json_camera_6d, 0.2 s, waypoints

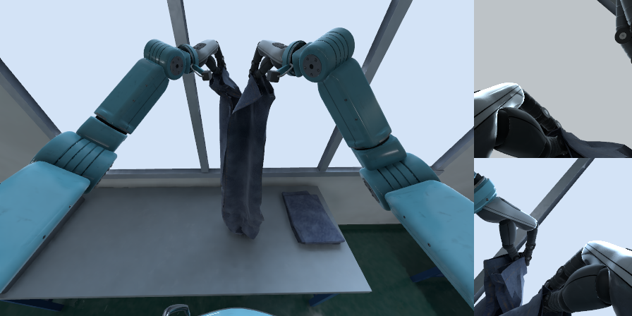R 51 -246 472, -35 19 92, -28 -96 9, 0, tips 14 40 126, 22 50 126, 6 51 127. L -53 -303 541, 36 10 93, -27 96 0, 0, tips 17 -39 125, 22 -53 126, 6 -47 126. Base. Head 0 40. Camera 1019, 0 -77 -64
{"right": {"position": [0.051, -0.246, 0.472], "rotation": [-0.894, 0.223, -0.388, -0.278, -0.956, 0.090], "gripper": 0.000, "thumb": [0.014, 0.040, 0.126], "index": [0.022, 0.050, 0.126], "middle": [0.006, 0.051, 0.127]}, "left": {"position": [-0.053, -0.303, 0.541], "rotation": [0.891, 0.255, -0.376, -0.275, 0.962, 0.001], "gripper": 0.000, "thumb": [0.017, -0.039, 0.125], "index": [0.022, -0.053, 0.126], "middle": [0.006, -0.047, 0.126]}, "base": [0.000, 0.000, 0.000], "head": [0.000, 0.699]}

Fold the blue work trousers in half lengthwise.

{"right": {"position": [0.050, -0.236, 0.507], "rotation": [-0.894, 0.224, -0.389, -0.274, -0.959, 0.077], "gripper": 0.000, "thumb": [0.018, 0.077, 0.110], "index": [0.018, 0.028, 0.115], "middle": [0.005, 0.038, 0.119]}, "left": {"position": [-0.052, -0.293, 0.575], "rotation": [0.890, 0.258, -0.376, -0.269, 0.963, 0.023], "gripper": 0.000, "thumb": [0.019, -0.071, 0.110], "index": [0.018, -0.030, 0.115], "middle": [0.005, -0.037, 0.119]}, "base": [0.000, 0.000, 0.000], "head": [0.000, 0.699]}
